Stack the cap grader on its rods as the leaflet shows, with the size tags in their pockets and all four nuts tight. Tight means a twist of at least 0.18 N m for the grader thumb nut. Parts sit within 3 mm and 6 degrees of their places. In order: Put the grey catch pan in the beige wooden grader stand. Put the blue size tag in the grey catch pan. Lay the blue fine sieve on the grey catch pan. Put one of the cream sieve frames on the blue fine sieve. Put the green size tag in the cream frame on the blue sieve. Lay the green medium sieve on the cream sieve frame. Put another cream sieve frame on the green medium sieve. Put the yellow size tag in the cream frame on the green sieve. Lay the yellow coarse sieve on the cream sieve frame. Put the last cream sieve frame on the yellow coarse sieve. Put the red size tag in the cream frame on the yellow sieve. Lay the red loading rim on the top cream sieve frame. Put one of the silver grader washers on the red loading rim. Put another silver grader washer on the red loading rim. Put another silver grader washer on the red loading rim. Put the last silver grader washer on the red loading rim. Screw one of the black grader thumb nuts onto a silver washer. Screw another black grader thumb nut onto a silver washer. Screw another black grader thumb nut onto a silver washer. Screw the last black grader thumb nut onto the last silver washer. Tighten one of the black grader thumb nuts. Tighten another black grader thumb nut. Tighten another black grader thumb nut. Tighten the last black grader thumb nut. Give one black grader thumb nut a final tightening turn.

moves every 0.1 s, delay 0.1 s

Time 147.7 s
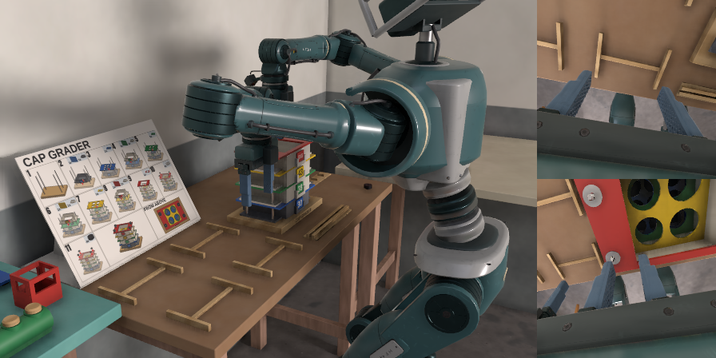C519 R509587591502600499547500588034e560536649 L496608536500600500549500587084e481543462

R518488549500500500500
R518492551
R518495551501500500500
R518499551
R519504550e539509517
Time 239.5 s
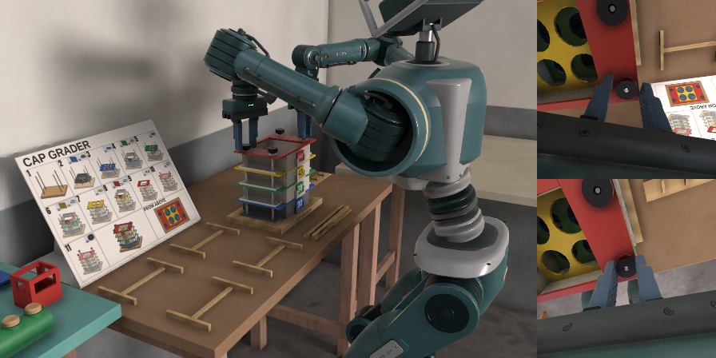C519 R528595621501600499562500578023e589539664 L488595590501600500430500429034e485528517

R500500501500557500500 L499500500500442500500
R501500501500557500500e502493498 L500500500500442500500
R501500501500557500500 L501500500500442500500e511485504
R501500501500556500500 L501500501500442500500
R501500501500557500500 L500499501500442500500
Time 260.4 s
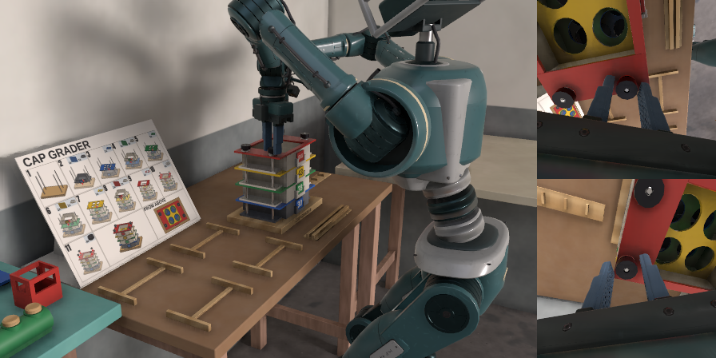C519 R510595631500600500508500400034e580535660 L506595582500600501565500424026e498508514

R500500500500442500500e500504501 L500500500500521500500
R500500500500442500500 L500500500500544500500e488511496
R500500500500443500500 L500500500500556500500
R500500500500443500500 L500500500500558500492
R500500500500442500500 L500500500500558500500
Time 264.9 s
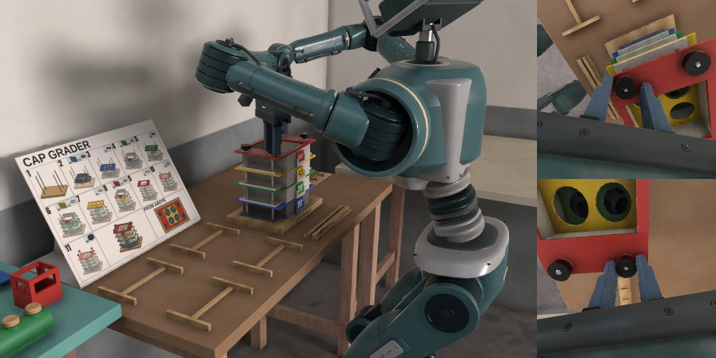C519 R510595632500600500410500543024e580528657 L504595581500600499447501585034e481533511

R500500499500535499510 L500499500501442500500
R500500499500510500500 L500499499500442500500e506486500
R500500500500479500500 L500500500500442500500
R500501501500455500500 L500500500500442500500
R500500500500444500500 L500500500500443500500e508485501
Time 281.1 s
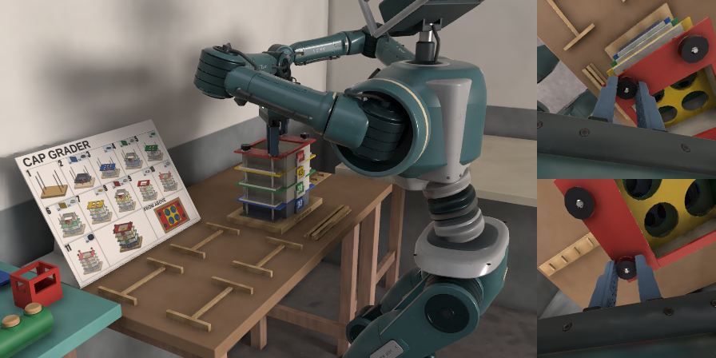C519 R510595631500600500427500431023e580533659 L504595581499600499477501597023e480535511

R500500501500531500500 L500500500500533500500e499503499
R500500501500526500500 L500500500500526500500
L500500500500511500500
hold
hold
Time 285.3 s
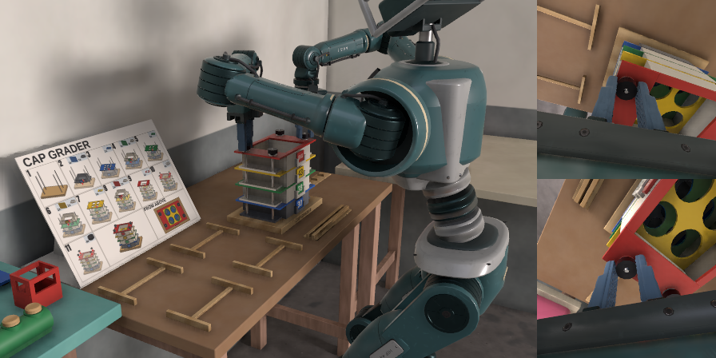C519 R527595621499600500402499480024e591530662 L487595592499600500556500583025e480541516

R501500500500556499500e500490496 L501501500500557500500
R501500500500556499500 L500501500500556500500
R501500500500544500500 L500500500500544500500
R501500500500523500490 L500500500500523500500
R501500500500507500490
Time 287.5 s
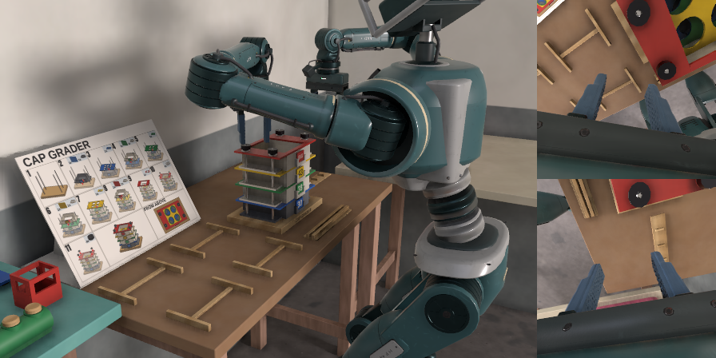C519 R545584634499600500412499548060e614533664 L495586571499600501595501530054e477538497

R526492519500495499500 L515490453499492499500
R516495512 L513492459500493499500
L510494468500494500500
R501500501 L507496480499496500500
L503498492
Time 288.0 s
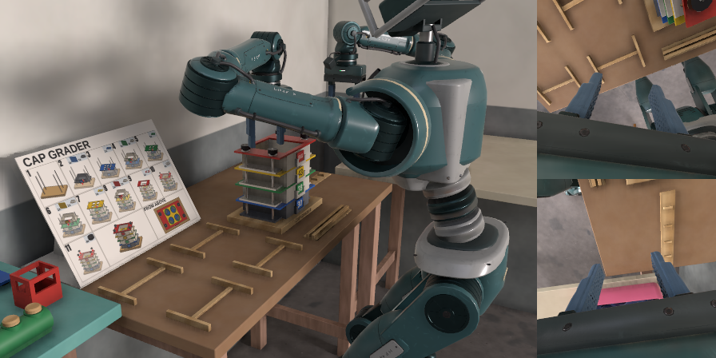C519 R556581642500600500409500541060e627541664 L502581549499600501591500543060e478537477

hold
L500500500
hold
hold
hold
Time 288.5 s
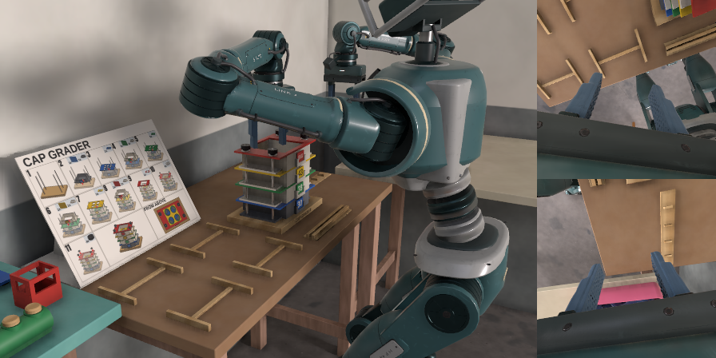C519 R556581642500600500409500542060e627541664 L503581547499600500590501544060e479537476

hold
hold
hold
hold
hold
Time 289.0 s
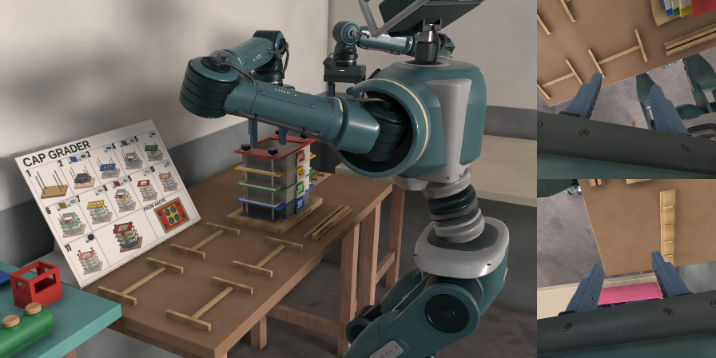C519 R556581642500600500409500542060e627541664 L503581547499600500590501544060e479537476

done
